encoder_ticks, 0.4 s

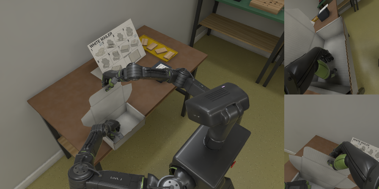R joints 83 17 -59 89 42 -82 67, 609 9 1143, 22 30 -93, 98 -4 22, 0, tips 15 38 124, 21 52 125, 4 51 125, -13 50 122, -29 51 109. L joints 90 35 -114 90 105 -30 -23, 509 72 877, 1 -1 -100, -38 93 -2, 34, tips 16 -26 123, 21 -74 125, 4 -75 125, -13 -77 121, -27 -79 109. Torso joints 435. Base. Camera -44 455 1984, 44 -49 -76, -75 -66 0
2987,2237,1372,3058,2526,1116,2810,0,15,38,124,21,52,125,4,51,125,-13,50,122,-29,51,109,3076,2447,756,3076,3247,1705,1782,34,16,-26,123,21,-74,125,4,-75,125,-13,-77,121,-27,-79,109,435,0,0,2048

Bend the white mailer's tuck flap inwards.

2922,2298,1307,3253,2296,1155,2927,0,19,65,111,19,37,118,5,45,122,-12,45,120,-27,48,109,3064,2444,747,3068,3241,1708,1779,42,15,-18,124,21,-76,125,4,-76,126,-13,-76,121,-27,-79,109,437,0,0,2048
